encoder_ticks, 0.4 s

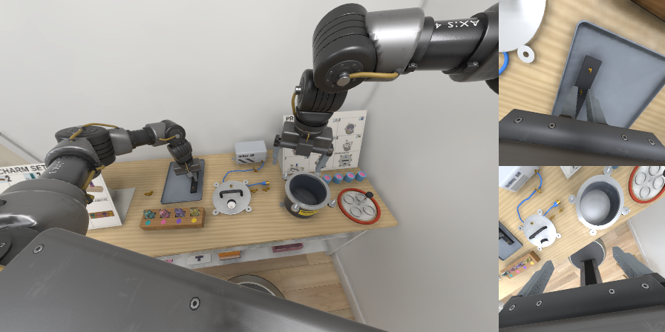R joints 115 6 -98 104 -79 23 -171, 456 -34 1134, 0 0 -100, 0 -100 0, 110. L joints 69 47 -91 78 -71 -11 -32, 522 410 816, 0 1 -100, -47 88 1, 17. Torso joints 799. Base. Camera 125 19 1491, 62 16 -77, 25 -97 0
3359,2119,938,3237,1150,2311,100,110,2832,2582,1008,2940,1244,1925,1683,17,799,0,0,2048

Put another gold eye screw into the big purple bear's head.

3359,2119,938,3237,1150,2311,100,110,2831,2580,1008,2935,1246,1926,1680,0,799,0,0,2048
